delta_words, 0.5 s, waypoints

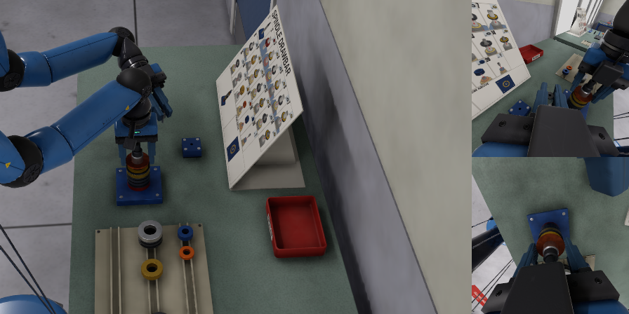R -155 1206 1163, 0 100 0, 99 0 15, 55. L -101 1156 1270, 54 34 -77, -82 0 -57, 14. Base. Camera 2175, 5 71 70, 100 -6 0

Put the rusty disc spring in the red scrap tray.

R right 6 up 84 near 5 tipaway 1 cw 3 close 10 L close 14 B500500500
